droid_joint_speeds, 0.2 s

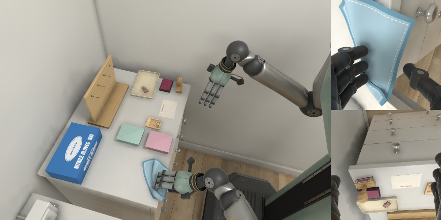R joints -12 -1 4 131 2 -104 -97, 419 -260 926, 25 0 -97, 0 100 0, 126, tips 0 -75 145, 23 74 147, 0 74 147, -23 74 147. L joints 15 40 -69 107 25 -60 52, 498 157 808, 66 1 -75, -75 -1 -66, 48, tips 0 34 145, 23 -32 147, 0 -32 146, -23 -32 147. Torso joints 839. Camera 452 456 1714, 12 -57 -81, -97 -26 4

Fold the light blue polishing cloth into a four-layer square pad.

[0.00, 0.00, 0.00, 0.00, 0.00, 0.00, 0.00, 0.00, 0.000, 0.000, 0.000, 0.000, 0.000, 0.000, 0.000, 0.000, 0.000, 0.000, 0.000, 0.000, -0.05, -0.09, 0.16, -0.19, -0.30, 0.07, 0.14, 0.61, 0.000, 0.000, 0.000, 0.000, 0.000, 0.000, 0.000, 0.000, 0.000, 0.000, 0.000, 0.000, 0.000]
